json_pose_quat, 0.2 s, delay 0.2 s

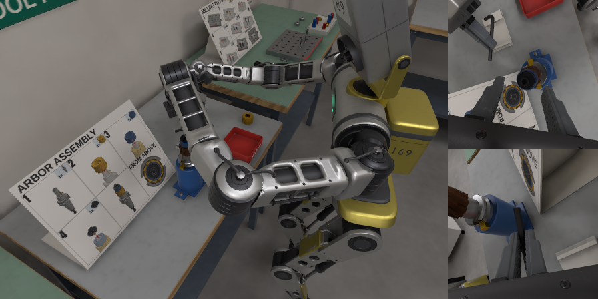R 561 -53 941, 1 75 -67, 80 -41 -45, 8. L 498 88 1086, 7 -36 -93, -63 70 -32, 50. Base. Camera 241 727 1642, 16 -70 -70, -97 -23 1
{"right": {"position": [0.561, -0.053, 0.941], "rotation": [0.364, -0.818, -0.406, -0.185], "gripper": 0.008}, "left": {"position": [0.498, 0.088, 1.086], "rotation": [0.031, 0.338, -0.922, 0.186], "gripper": 0.050}, "base": [0.000, 0.000, 0.000]}

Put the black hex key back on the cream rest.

{"right": {"position": [0.557, -0.087, 0.882], "rotation": [0.252, -0.798, -0.512, -0.197], "gripper": 0.000}, "left": {"position": [0.503, 0.082, 1.080], "rotation": [0.008, 0.207, -0.970, 0.129]}}
